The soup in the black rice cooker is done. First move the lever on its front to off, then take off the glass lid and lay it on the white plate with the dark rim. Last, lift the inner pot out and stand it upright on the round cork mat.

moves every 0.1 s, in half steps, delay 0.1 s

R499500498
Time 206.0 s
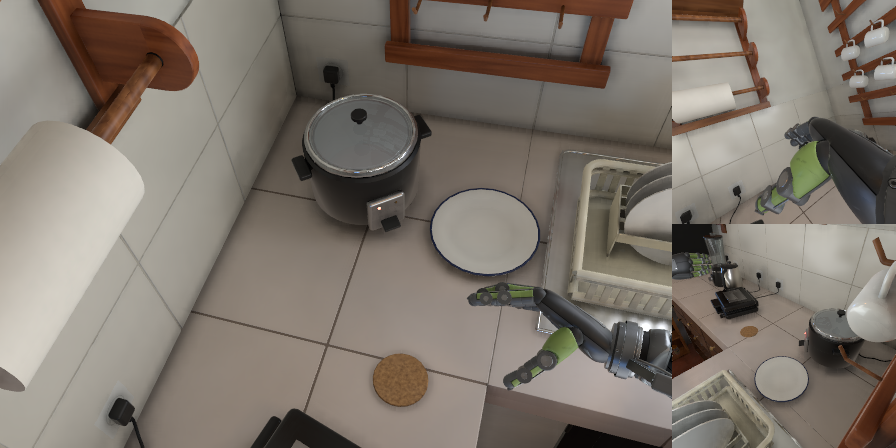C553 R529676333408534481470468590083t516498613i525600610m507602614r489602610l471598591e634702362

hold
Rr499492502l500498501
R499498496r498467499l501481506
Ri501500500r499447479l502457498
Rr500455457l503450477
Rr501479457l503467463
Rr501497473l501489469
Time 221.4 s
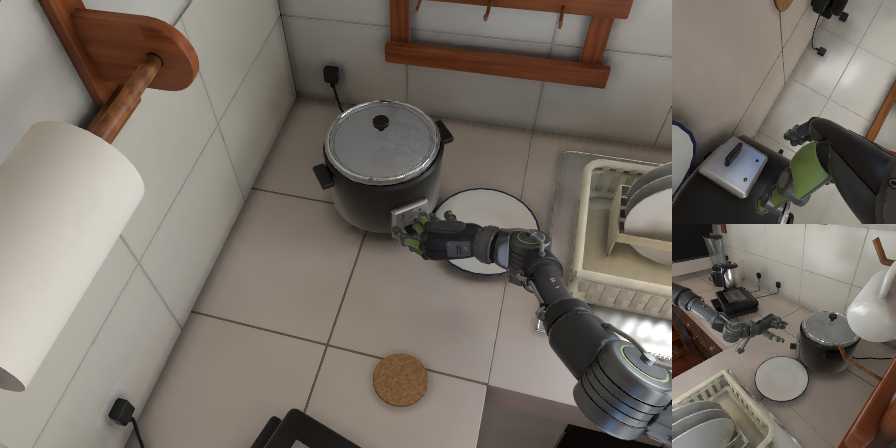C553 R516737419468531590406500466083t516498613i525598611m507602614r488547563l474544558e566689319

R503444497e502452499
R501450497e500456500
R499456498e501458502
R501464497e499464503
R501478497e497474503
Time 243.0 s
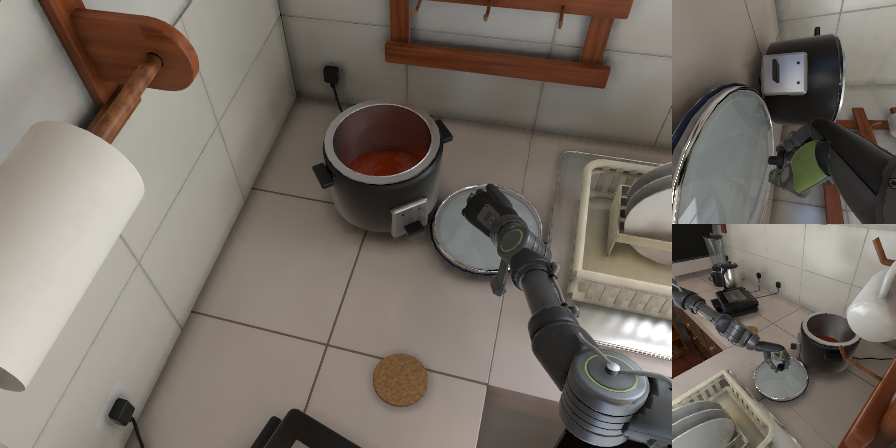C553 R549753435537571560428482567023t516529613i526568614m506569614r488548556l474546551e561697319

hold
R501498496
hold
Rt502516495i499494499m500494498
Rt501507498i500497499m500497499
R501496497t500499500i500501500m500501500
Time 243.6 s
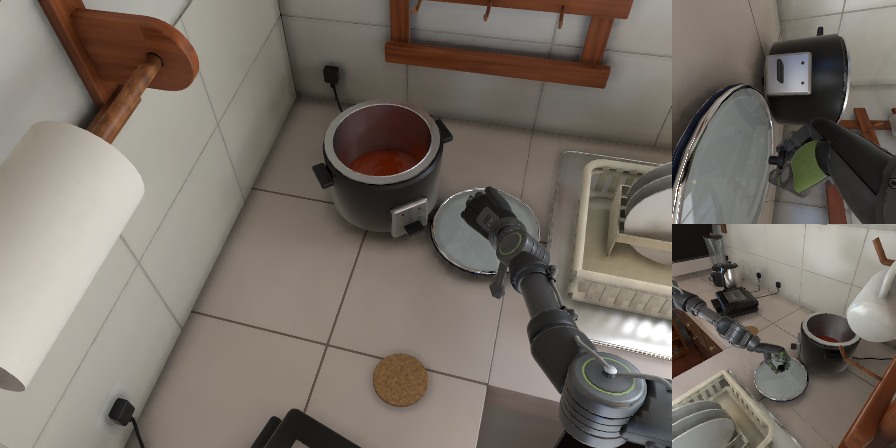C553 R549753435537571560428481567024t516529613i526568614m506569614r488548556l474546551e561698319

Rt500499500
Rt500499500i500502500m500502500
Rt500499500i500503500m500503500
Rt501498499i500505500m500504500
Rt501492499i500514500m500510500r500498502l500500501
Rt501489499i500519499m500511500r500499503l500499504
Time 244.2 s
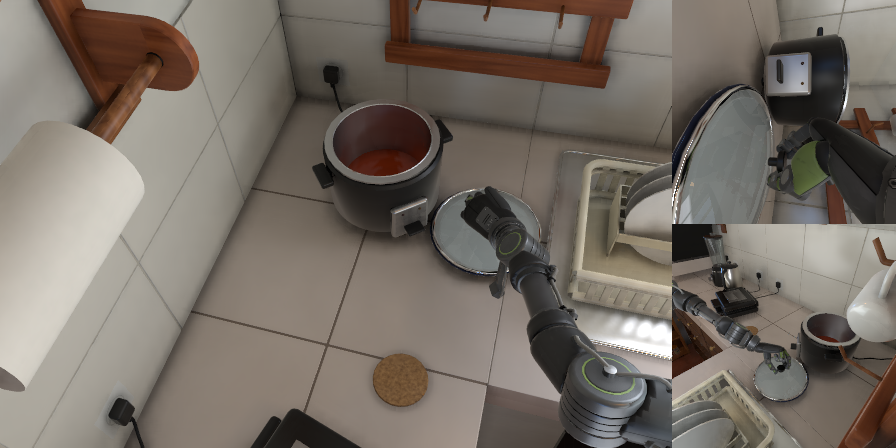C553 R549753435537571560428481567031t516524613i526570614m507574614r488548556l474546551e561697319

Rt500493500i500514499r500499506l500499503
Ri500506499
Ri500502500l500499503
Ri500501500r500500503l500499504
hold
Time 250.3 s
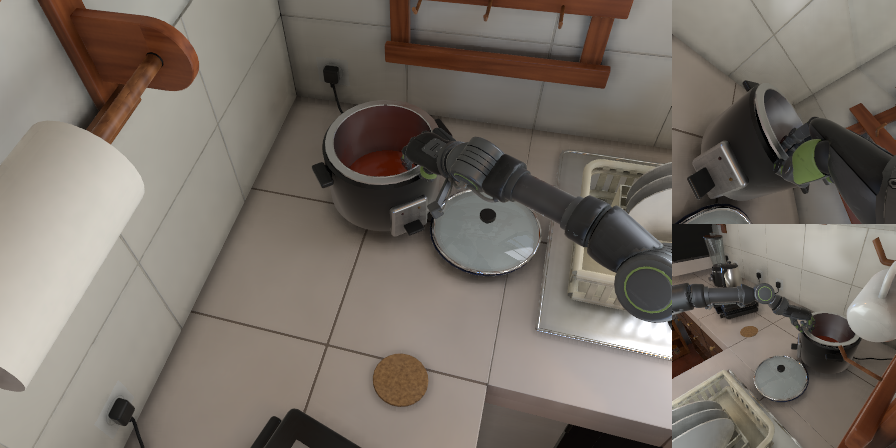C553 R517725443502595531439477576014t517543611i525575614m507572614r488546562l474544557e586686353

Rm500491497r500500498l500500498
R504490494t501509497i500498500m500490497r500500498l500500498
Rr500500498
hold
Rt501510496r500500498l500500498
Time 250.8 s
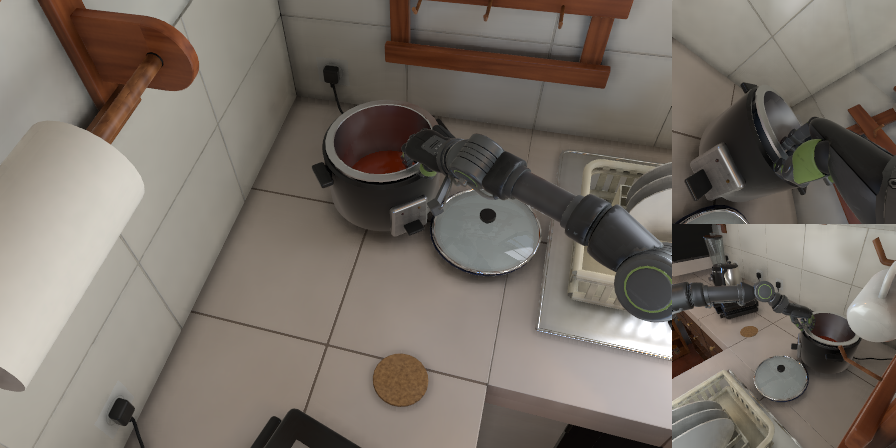C553 R517724443502595531439477576012t517543612i525573614m507571614r488546559l475544554e586686353

Rt501513495i500497500m499489497r500500498
Rt503525487i499490499m499483494r500501499
Rt506536476i498483497m499476490r500501499l500501500
R502496495l500501500
Rt507537475i499483496m497476489r500501499e500514506
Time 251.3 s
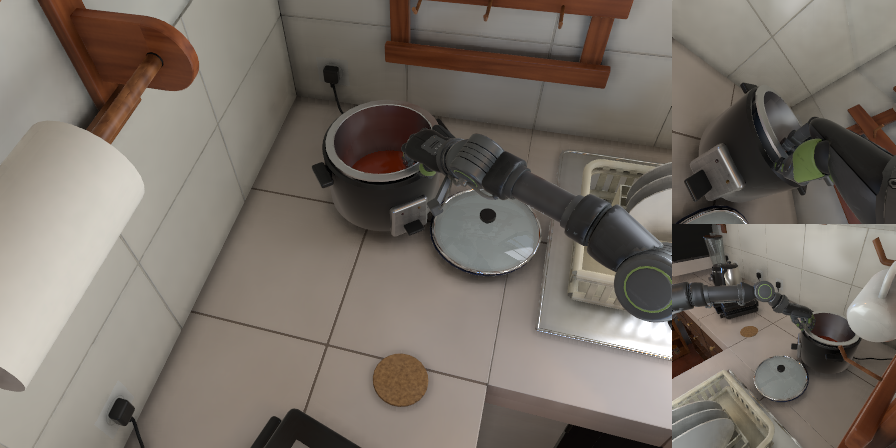C553 R517724443502595531439477576010t516545612i525571614m508570614r488547556l475544552e586686353

Rt508537476l500501499
R505494496
R499494498508500506500e526488514
R498494501517500513500t509537475i499487497m494477490
R498490501523500517500t510533477m494477489
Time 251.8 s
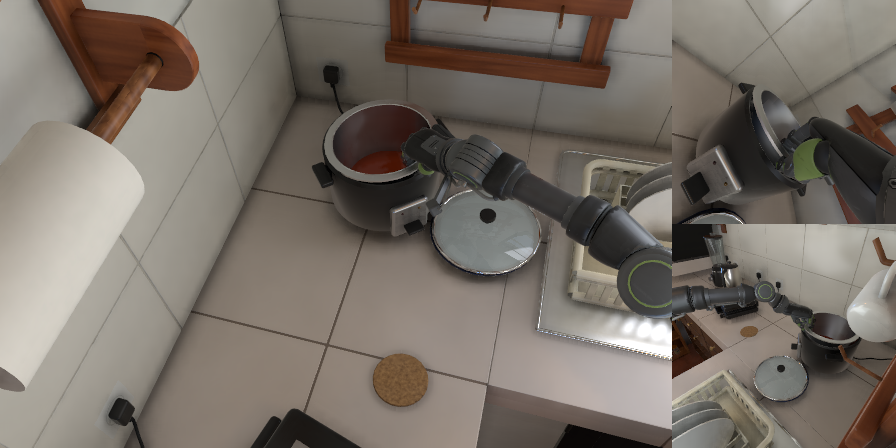C553 R516724444501594533440474576003t515548611i525567613m512568613r488548556l474546551e588687354

R502490495524500519500t509528481i498486497m496477489
R504494492526500521500
R506496492526498521500t509527482i498483496
R506498492524498519500
R506496492520500516500
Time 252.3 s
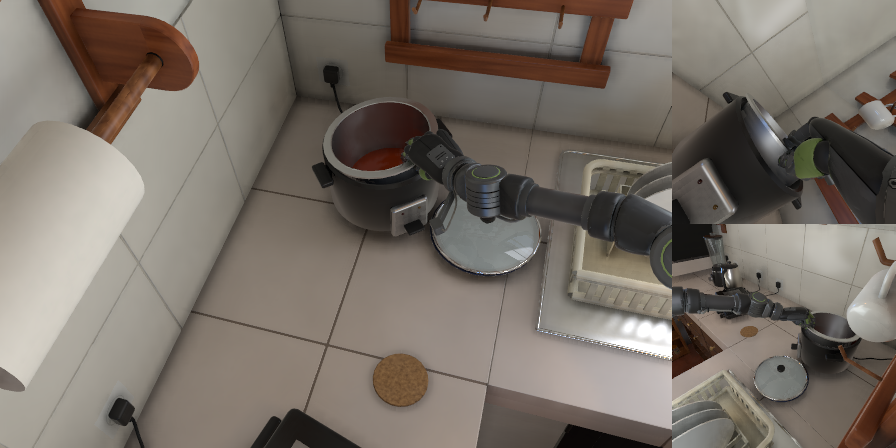C553 R515724445484582554447446566000t515552609i524571614m506566614r488548556l474546551e599679358

R502494495506500504500
R500490500489500491500
R499488498482500485500
R499490496479500482500
R502492493476500481500t510527482
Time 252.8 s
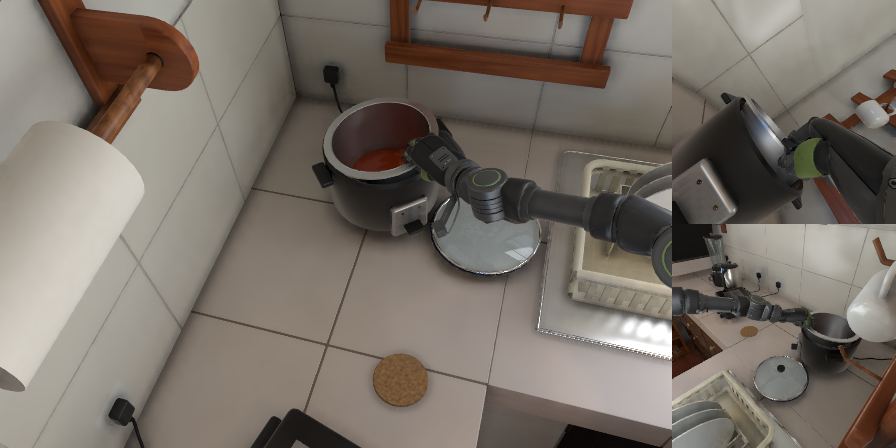C553 R516724445485584552447449568000t515552610i524570614m506566614r488548556l474546551e596679357

R506494487476500481500
R512496481476500481500
R516496478476498481500
R514494478484498484500t505526482
R511492483493500492500
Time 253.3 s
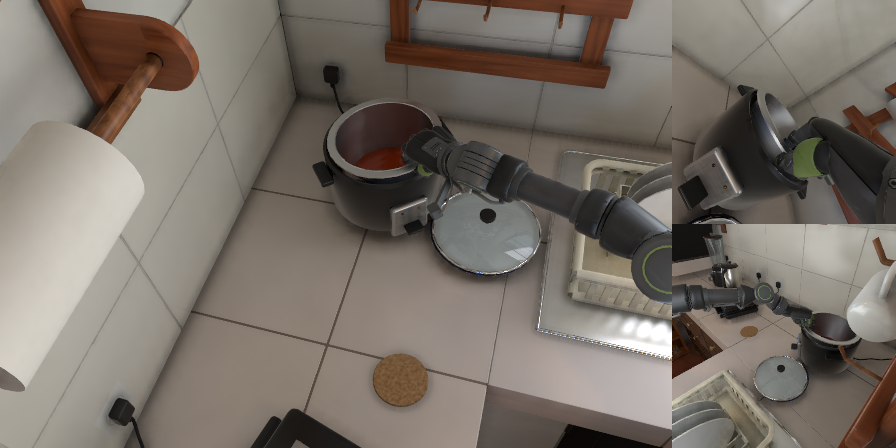C553 R517724443501595531439476576001t519551610i524569613m506566614r488548556l474546551e589684355

R510490486505502502500
R511490488517502513500
R512490485521500518500
R511490483518500515500t503526483
R506492487506500504500
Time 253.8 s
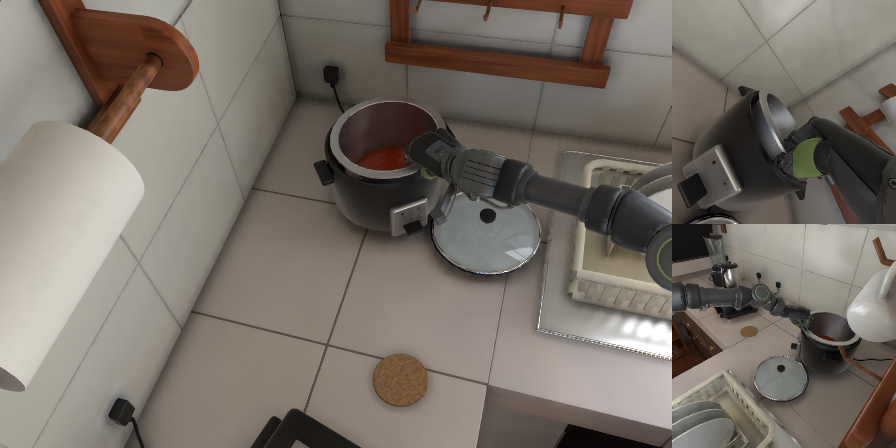C553 R518724443496592539441466573000t519551610i523569613m506565614r488548556l474546551e596678356

R503492490489500491500t503525484i500483496
R502492493480500484500
R502494493479500482500
R503496490485498488500
hold
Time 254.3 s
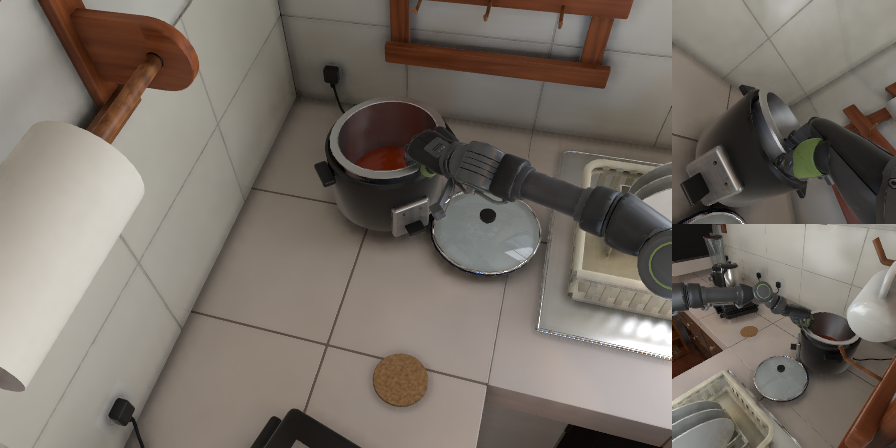C553 R518724443501595532440475576001t518551610i524569613m506566614r488548556l474546551e591683355

R509490489508500504500t502526483
R511490488519502512500
R512490485524500519500
R511490483524500521500t502524485
R511492483524500521500
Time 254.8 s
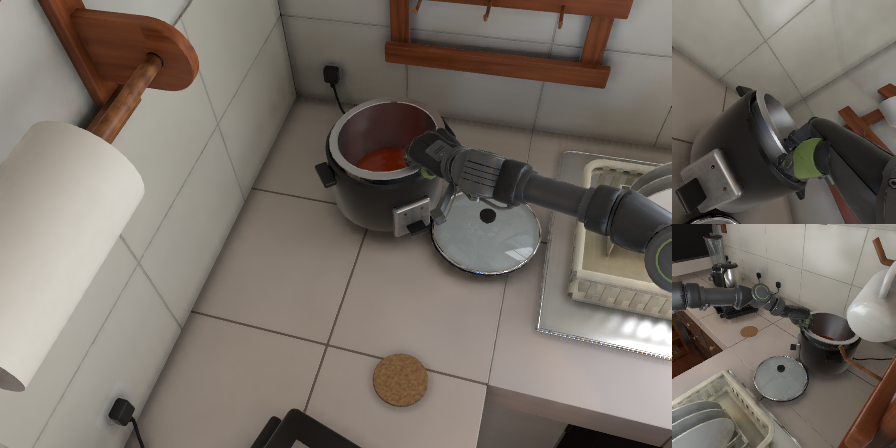C553 R518724443496591540442465574000t517551610i524569613m506566614r488548556l474546551e596677356

R509494484524498521500
R506494485524498519500
R503494490524498519500e519514512
R501492491520498516500e512516511
R501492491t506524485
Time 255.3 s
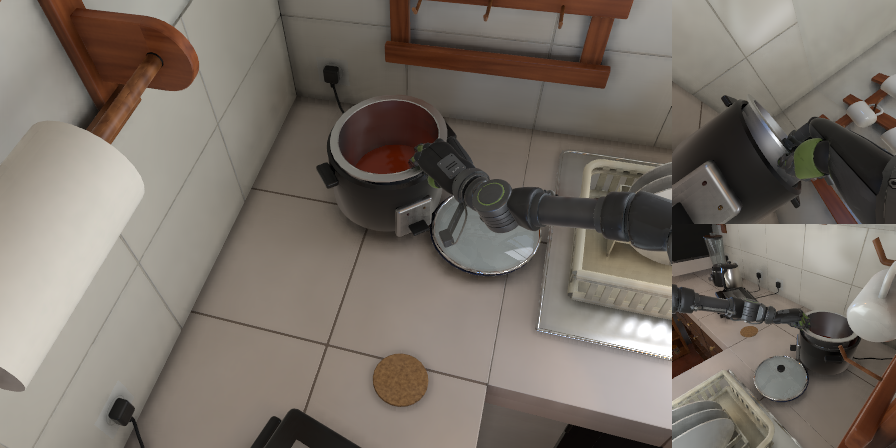C553 R518724442481579558450441564000t514551610i525569613m506565614r488548556l474546551e601674357

hold
hold
hold
R502494495493498492500
R501498497481500483500
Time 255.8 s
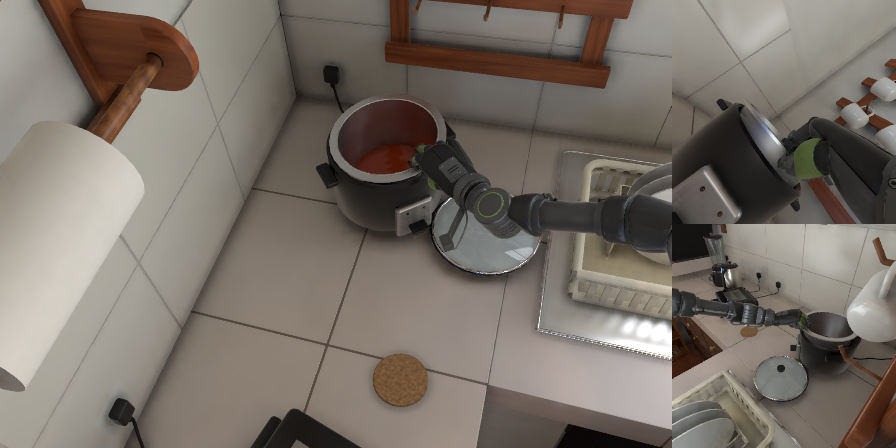C553 R518724442478577561452438562000t514550610i525569614m506565614r488548556l474546551e601675357

R499496496478500480500t508524486m499479488e464490481
R500494494479500482500
R502494495479500482500
R502494493476498481500
R501496491474498481500
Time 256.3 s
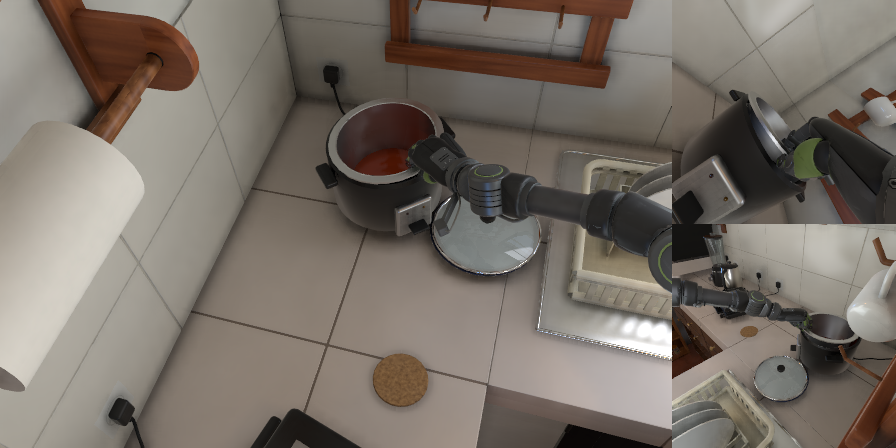C553 R517725443493590544443460572000t517550611i525568613m508565614r488548556l474546551e594677355

R500496494476500481500t504526484
R502500493482498485500
R503504490
R506500492503500501500
R506500494511502509500
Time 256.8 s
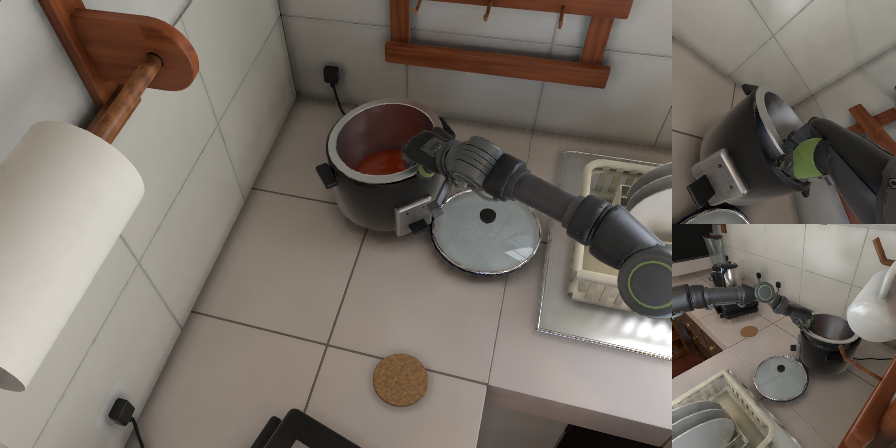C553 R517725443502595531439477576001t517549611i525567613m508565613r488548556l474546551e587686353

R506500494517500513500
R506500492518500515500
R506500492506500504500
R504498492489500491500
R504496494480500486500
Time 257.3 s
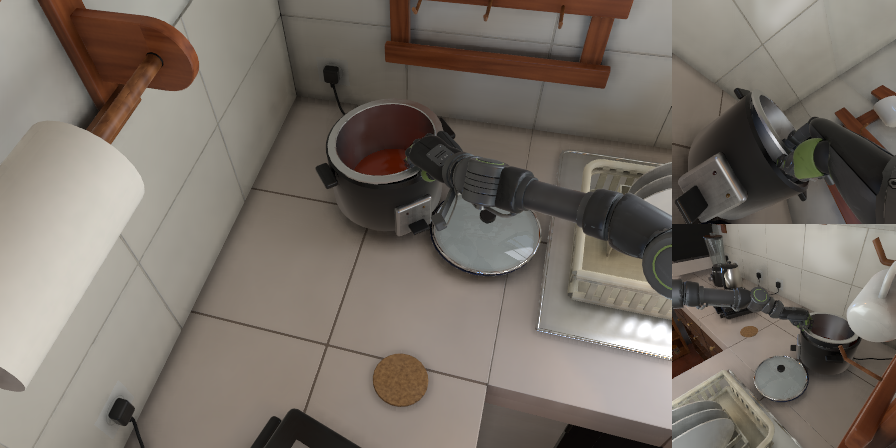C553 R517725443494591542442463573000t516550610i525567613m508565613r488548556l474546551e593677355

R504498494480498486500
R504500492486498490500
R505500490494498494500
R502498493505500502500
R502498495517500511500m497477487
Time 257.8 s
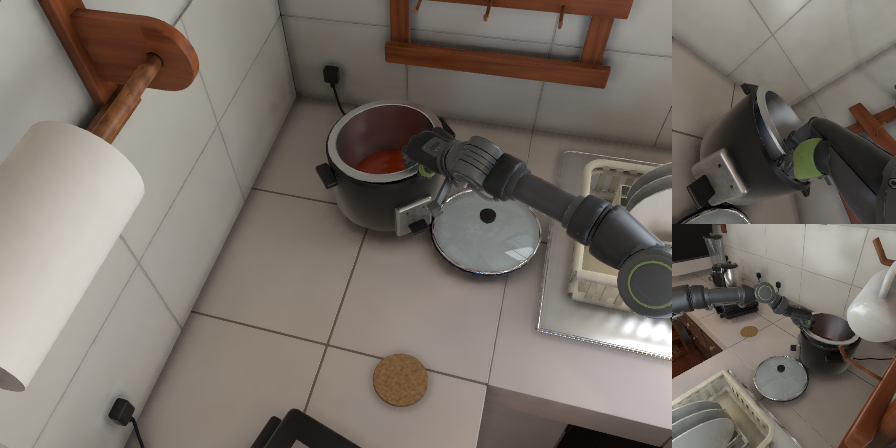C553 R517725443502595530439477576001t517549611i524567613m508566613r488548556l474546551e587686353

R500500500520500516500
R496500508520500516500
R489500512520500514500m499479489
R486500513517498513500
R487500513515498512500
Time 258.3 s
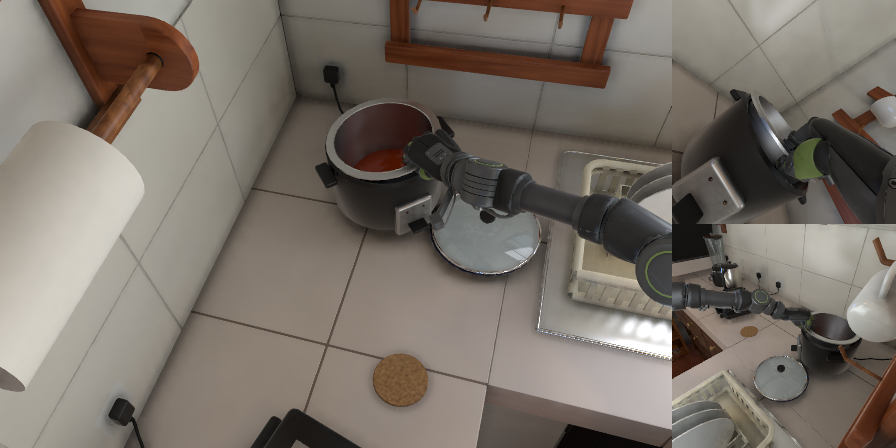C553 R515725446489587547445455570000t515549611i524567613m506564613r488548556l474546551e590680354

R493496509512500511500t508527483
R494494502511500507500e479504488
R497492499511500507500
R502492495511502507500
R507490491512500511500e504482499
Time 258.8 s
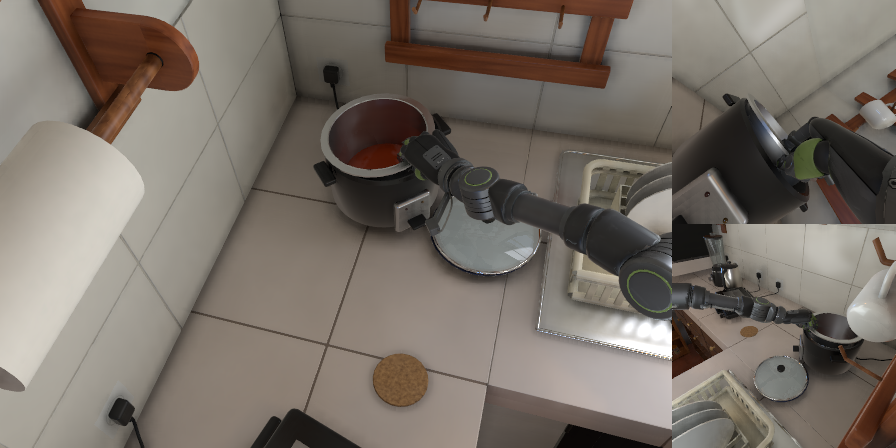C553 R513726448483582555448446566001t515548611i524567613m506563613r488548556l474546551e586681352

R511490490515500512500e516482503
R510484486517500513500
R508478487517500513500
R504476486515498512500t510529482
hold
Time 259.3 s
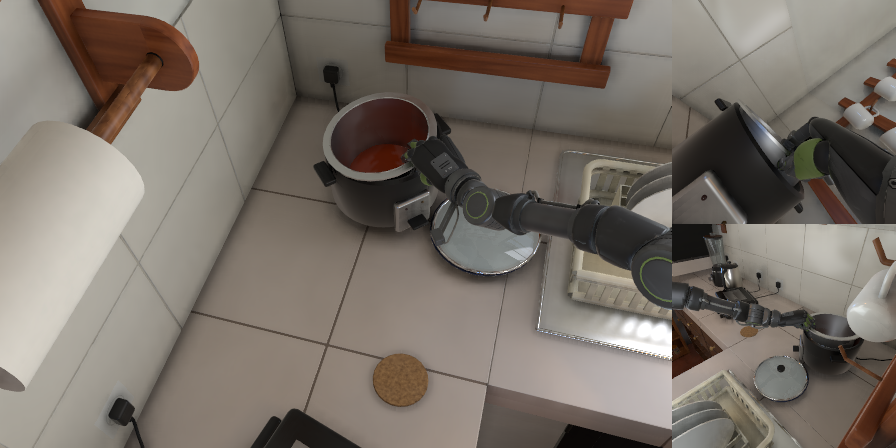C553 R515724446476573564454433559001t513548611i525567613m506564614r488548556l474546551e592676353

hold
hold
R501482496
R501470496
R498454494505500502500
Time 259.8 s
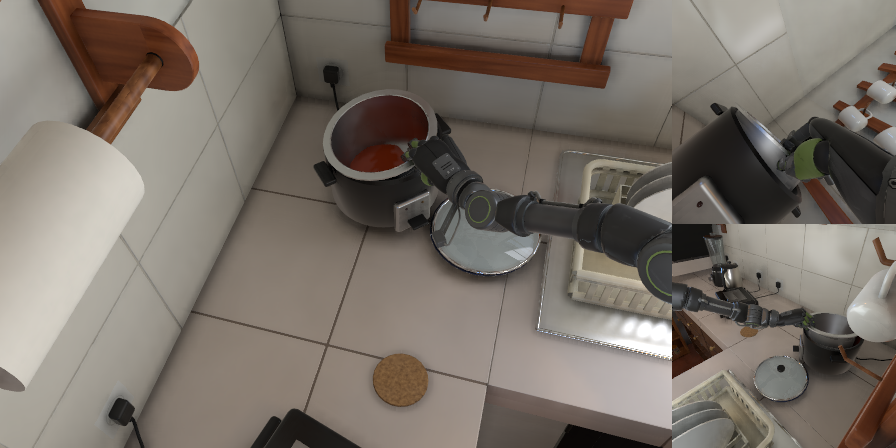C553 R515723446475572565454432558002t513548611i525567613m506564614r488548556l474546551e592676353

R496442495t512530482
R492430496505500502500
R492426496
R495428498t512531480m499479487
R495434498
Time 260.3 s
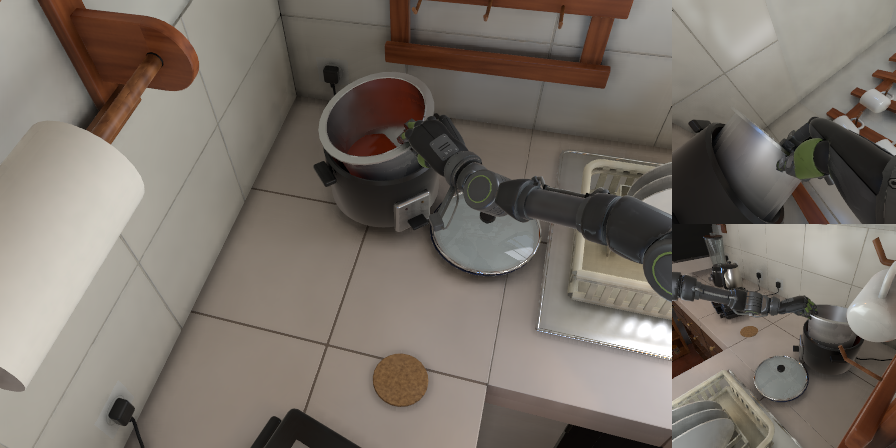C553 R513707446474571565454431557002t515548611i525567613m506565614r488548556l474546551e591669349

R497450497505500502500
R497462497t510529481
hold
R501488496
hold
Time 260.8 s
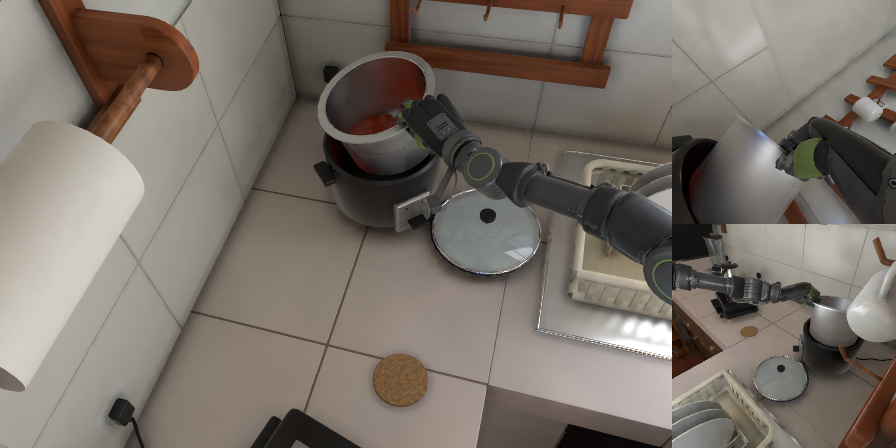C553 R512699447474571566455431556002t516548611i525568613m507564614r488548556l474546551e590668347

hold
hold
R501490496
hold
Re478502486
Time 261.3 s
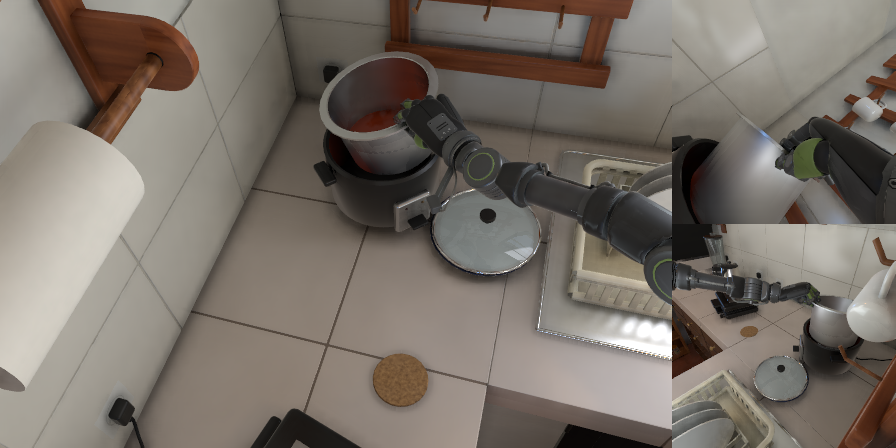C553 R512699446474571566455431556002t517548611i525569614m507564613r488548556l474546551e590667347

Re464502476
hold
Re473508484
hold
Re471512484
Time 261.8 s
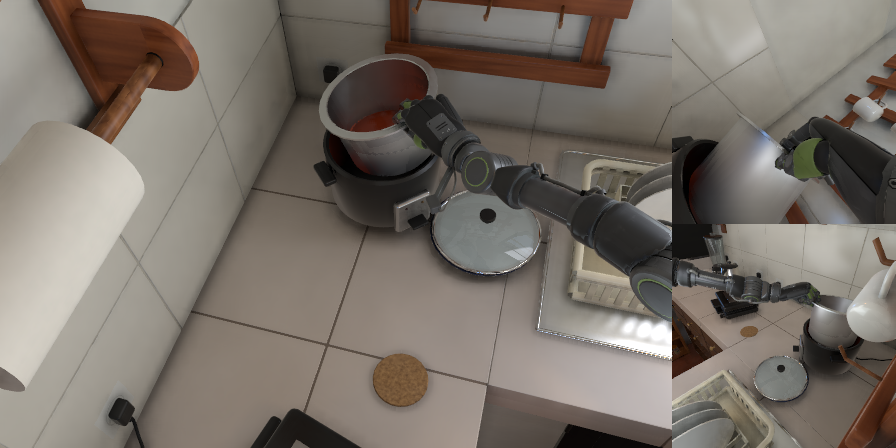C553 R512699447474571566454431556002t517548611i525569614m507564613r488548556l474546551e583668342

Rt508529482i498482495
Re480512490
hold
R502494495e484512491
R503504497503502501500
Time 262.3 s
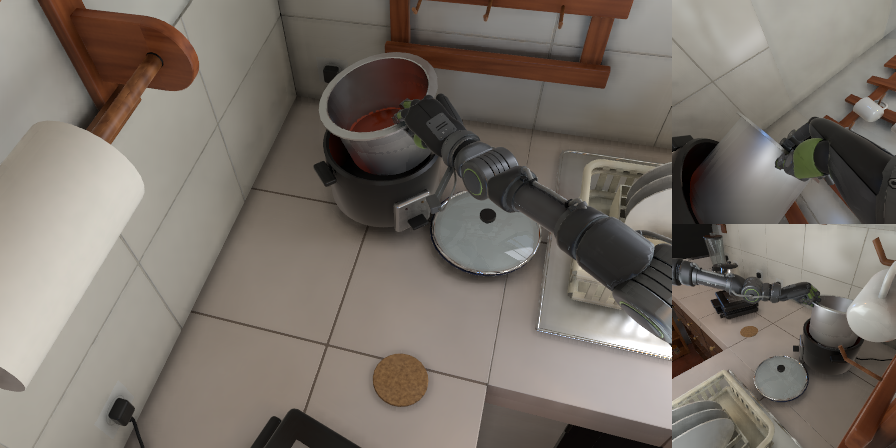C553 R511699447474571566454431556002t517548611i525569613m507564613r488548556l474546551e578670339

R502520495499502498500
R503540497494500496500
R504556499492500494500
R506558500494500494500
R507554495494500496500
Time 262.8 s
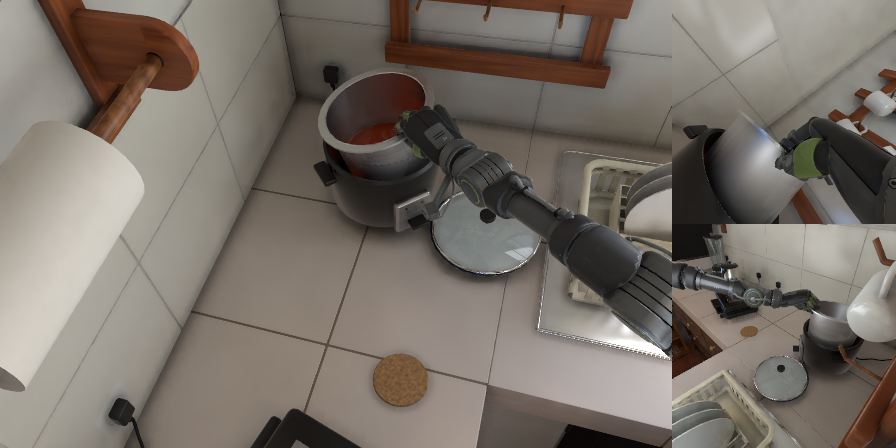C553 R511708447477575562452436560001t517548611i525568613m507564614r488548556l474546551e577674340

R508544493494500494500
R510534492493502492500
R511524490490502491500
R512520485488500489500
R512514485485500488500
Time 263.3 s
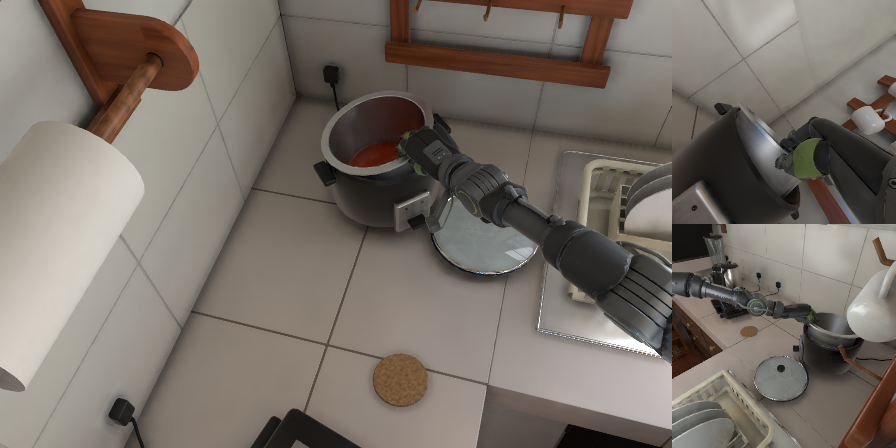C553 R513721446483582555448445565000t517549611i525566613m507565614r488548556l474546551e577678342

R514510485485500486500
R514508485481502483500t506527483m498478487
R512506485477502483500
R512504485476502481500
R512502485479500482500
